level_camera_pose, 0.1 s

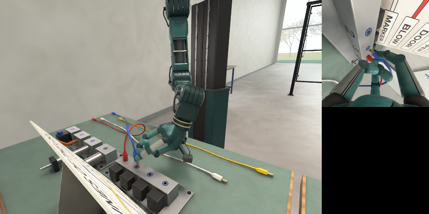R -76 300 443, -85 50 -18, -49 -87 -12, 20, tips 0 29 105, 11 7 152, -11 7 152. Base. Camera 387, -1 30 95, 100 4 0
R481575361415550482451413488020t500500500i500500500m500500500 B500500500

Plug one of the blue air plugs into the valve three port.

R481575361416550481451414488006i486492491m513493492
